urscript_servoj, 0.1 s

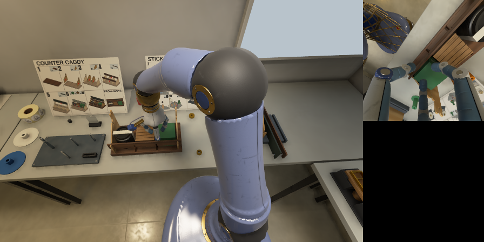R joints -31 19 3 110 0 54 24, 393 228 165, -5 -2 -100, 98 18 -5, 37, tips 0 -27 146, 23 14 147, -23 13 146. Torso joints 486. Base. Camera 14 147 742, 60 -3 -80, -5 -100 0
servoj([-0.5429, 0.3308, 0.0585, 1.9272, -0.0074, 0.9363, 0.4266])
rq_move(189)
set_thumb([0.000, -0.027, 0.146])
set_index([0.023, 0.014, 0.147])
set_middle([-0.023, 0.013, 0.146])
set_torso([0.486])
set_base([0.000, 0.000, 0.0000])

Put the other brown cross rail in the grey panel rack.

servoj([-0.6507, 0.4140, 0.0327, 1.8796, 0.0197, 0.8911, 0.5961])
rq_move(188)
set_torso([0.487])
set_base([0.000, 0.000, 0.0001])
